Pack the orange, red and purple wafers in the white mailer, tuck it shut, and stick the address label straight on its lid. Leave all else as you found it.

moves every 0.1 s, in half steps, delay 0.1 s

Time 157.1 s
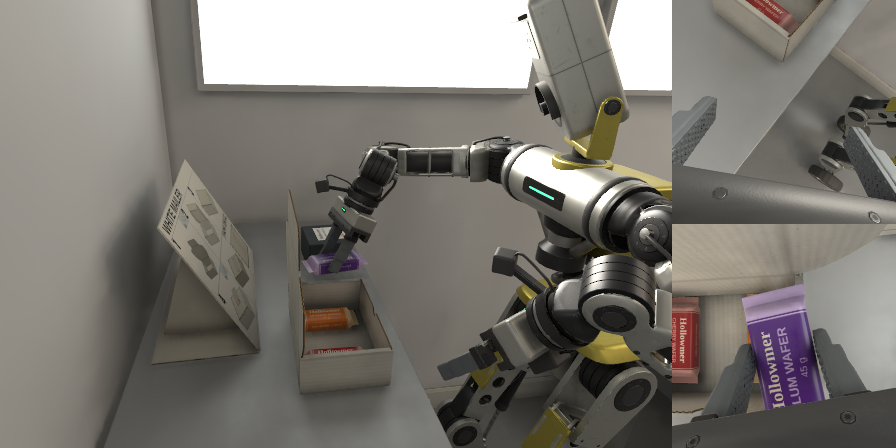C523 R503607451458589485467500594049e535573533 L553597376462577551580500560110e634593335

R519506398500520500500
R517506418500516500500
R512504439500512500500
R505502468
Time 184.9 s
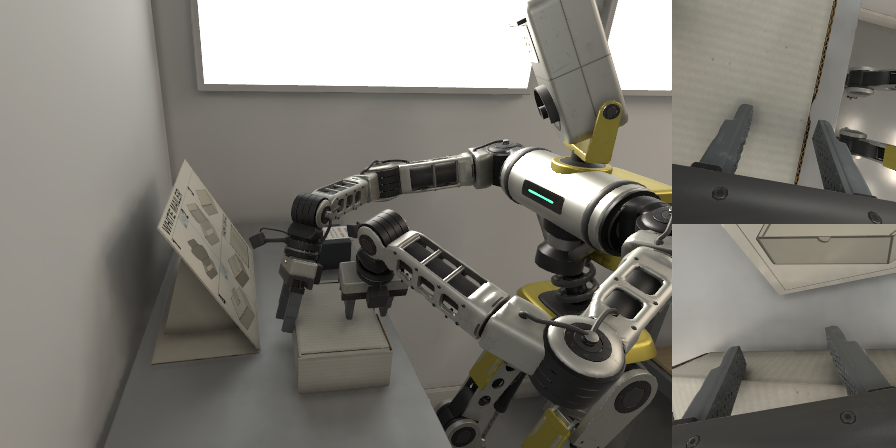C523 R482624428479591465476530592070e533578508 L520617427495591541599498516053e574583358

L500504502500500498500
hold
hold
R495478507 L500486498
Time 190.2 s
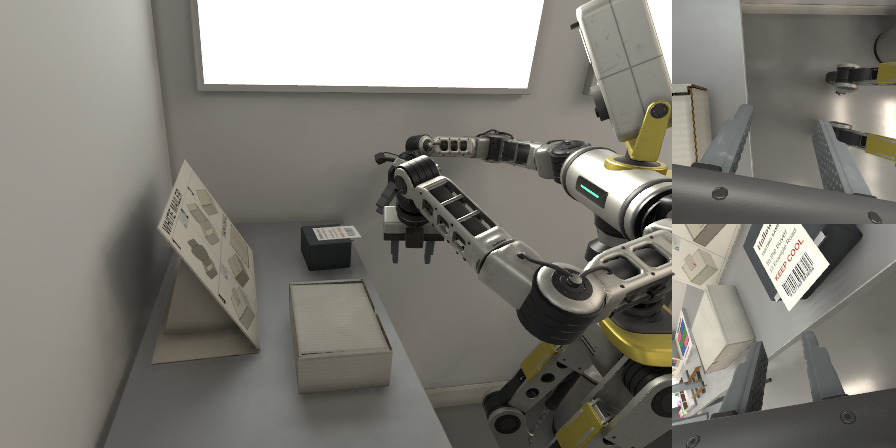C523 R534602526448563442512573568031e627574590 L544602455510591540599493490052e578577378

R497488508464510496500
R495488507464510496500
R494488509464510494500
R497490506472508495500
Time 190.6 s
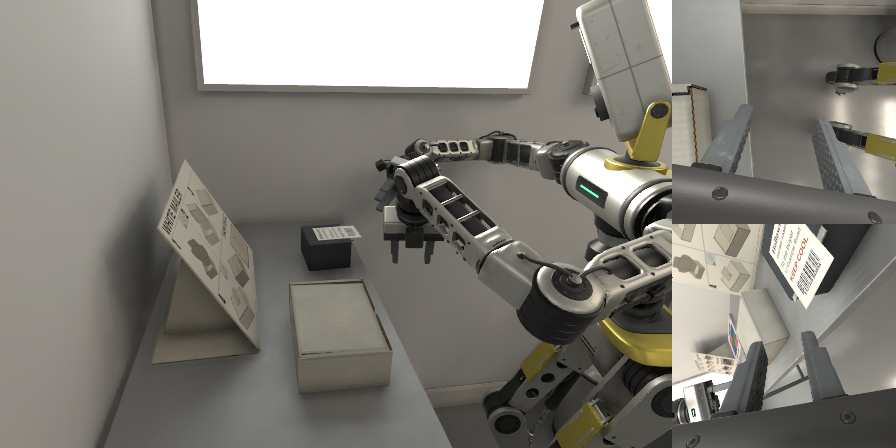C523 R533600528445547432520587545031e631575591 L544602455510591540599493490052e578577378

R497494506480506497500
R500498502490504498500
hold
hold
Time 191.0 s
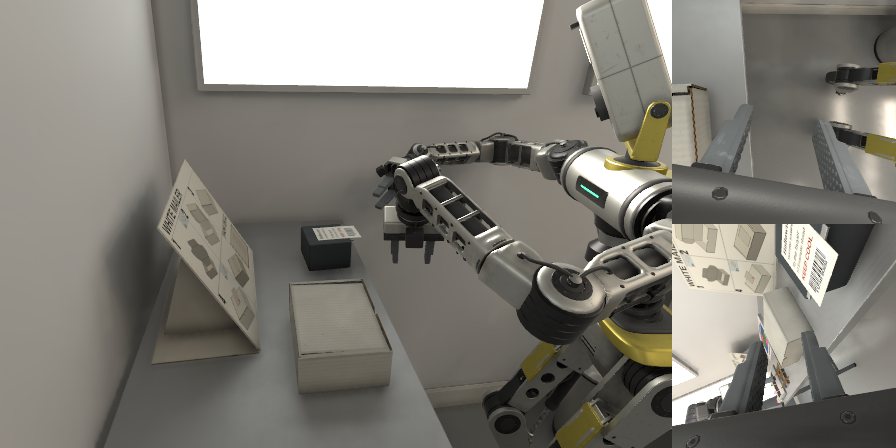C523 R533598529442538428524592530031e633576592 L544602455510591540599493490052e578577378

R500500500
R500502500498500502500e502490500
R498516498491500507500e502500498
R494532497486500512500e501524494
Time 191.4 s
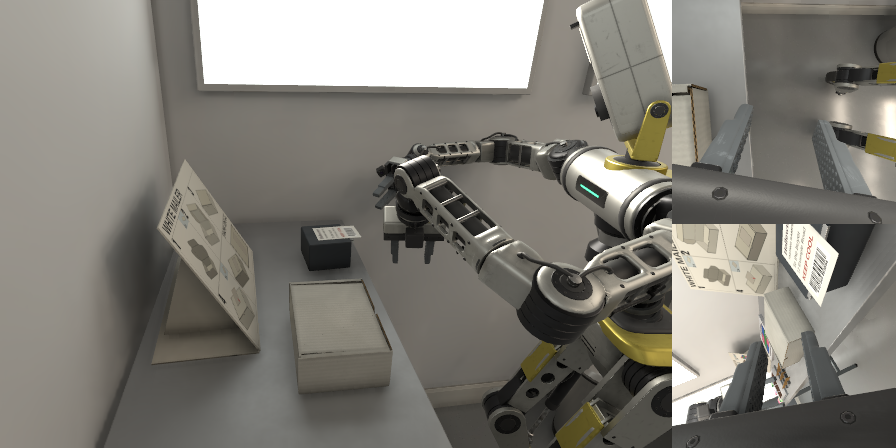C523 R533598529442537428523593529031e633575592 L544602455510591540599493490052e578576378

R493548495479500517500e500550490
R490554496474500520500
R488556496474502520500
R485554495476502520500
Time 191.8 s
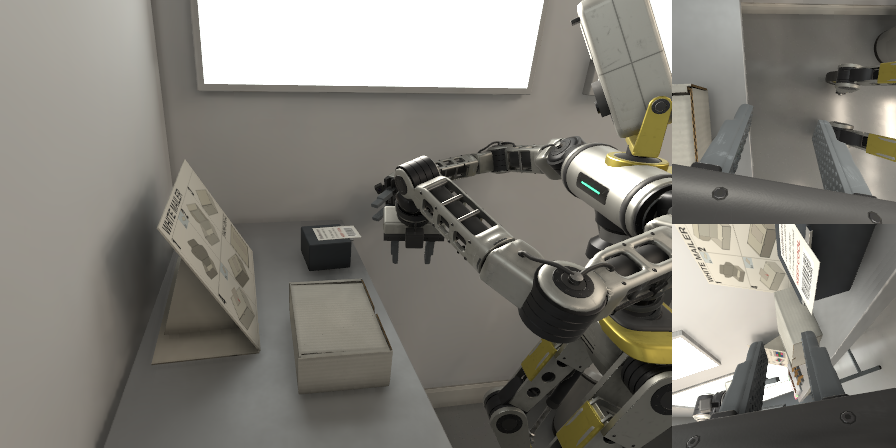C523 R532606528439523424515597518031e634584590 L544603455510591540599493490052e578576377

R475544494481502517500
R463530492486500512500
R459514489
R460506487498500502500
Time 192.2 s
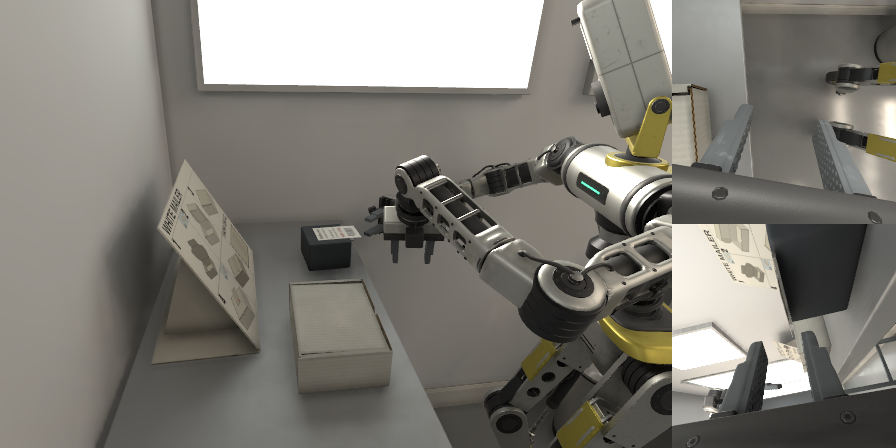C523 R526617527437501422501600501031e630600582 L544602455510591540599493490052e578576377

R463504488
R467504491
R481500495
R492500499
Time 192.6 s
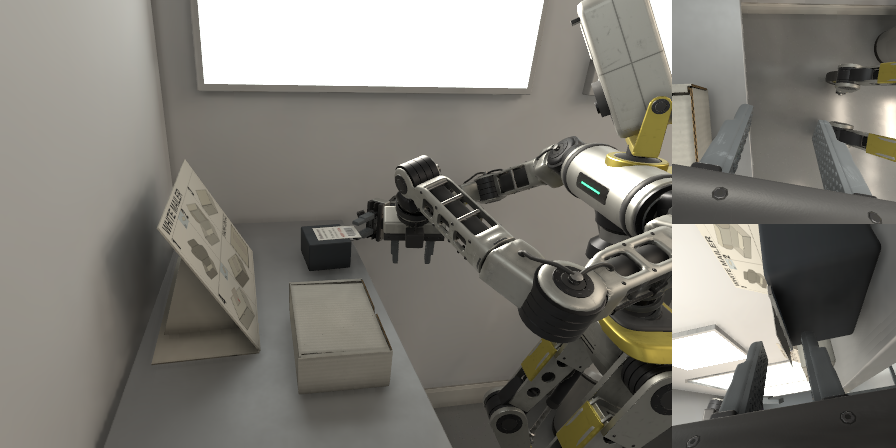C523 R518618525437500422500600500031e623603577 L544602455510591540599493490052e578576377

hold
R500500500
R502500500500500500469 L498500498500498500467
L486500486500490500500
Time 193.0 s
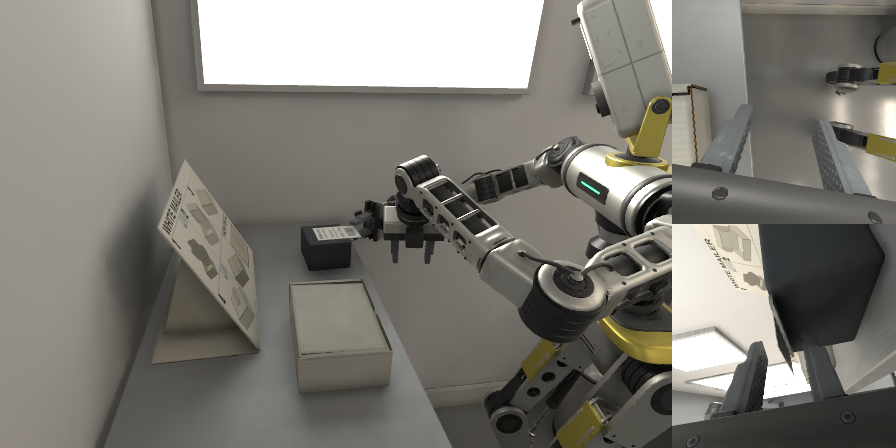C523 R517618525437500422500600500031e622603577 L544602455510591540599493490052e578576377

L472500473500480502500
L460500461502472502500
L455500454502466502500
L452500450501464504500
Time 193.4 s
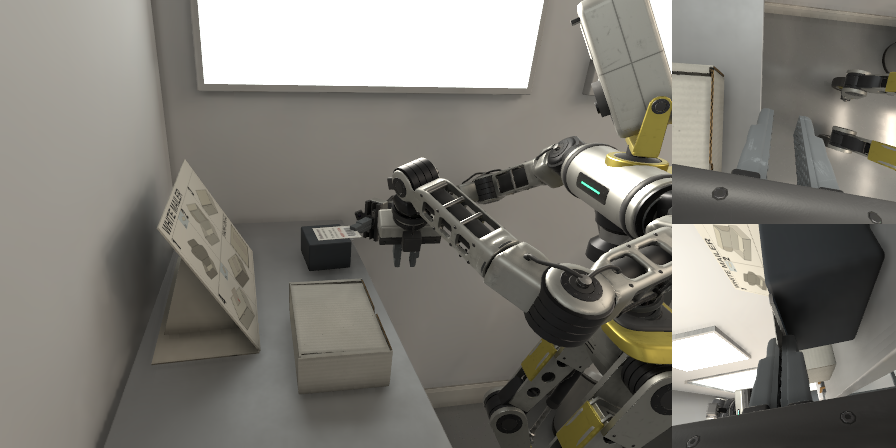C523 R518618525437500422500600500000e622603577 L539602450504591541600494503019e580576374

R500498500 L452500450499464504500
R502484500 L452500450500464502500
R508466501 L451500451502464502500
R521454506 L452498450501464504500
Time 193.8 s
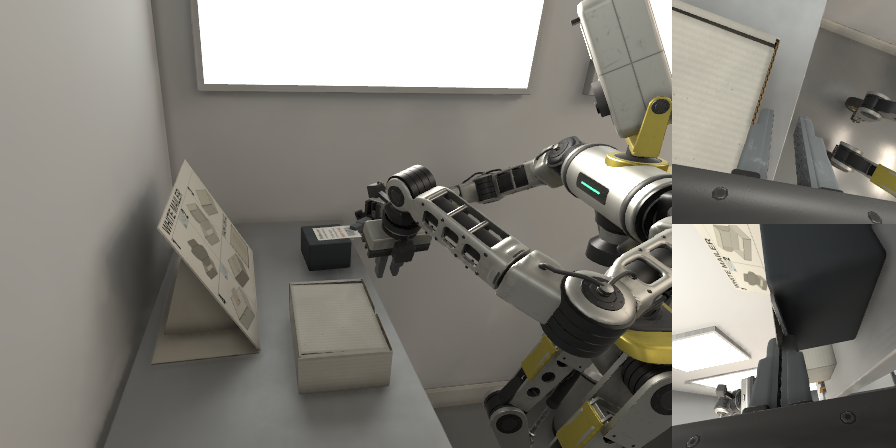C523 R518618525437500422500600500000e622602578 L530602441493591541597496526019e582575369

R530450505 L452500450499464504500
R531450485 L452498450499464504500
R525454459500502500500 L452500450499464504500
R510472427 L452500448501462504500
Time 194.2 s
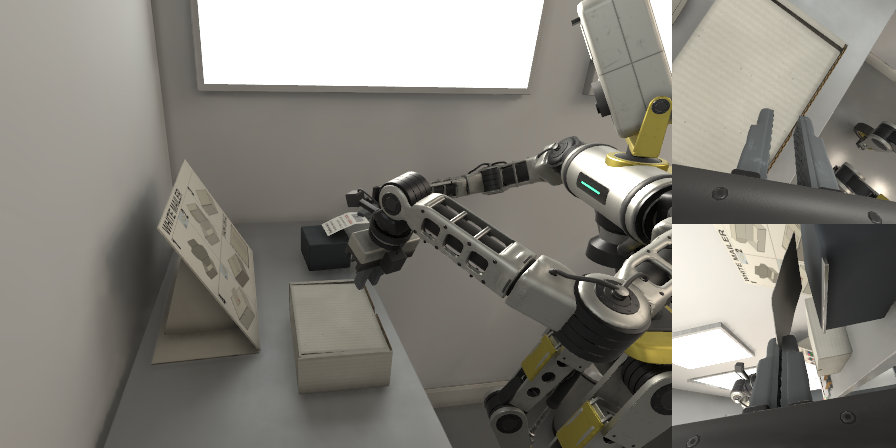C523 R523606524437500422500600500000e627597583 L518602429479590538585498553019e584574366

R493492404500502500500 L452500448502464502500
R485502394 L452500448502464502500
R483502394500502500500 L452498450499464504500
R485500394500504500500 L454498448499464504500
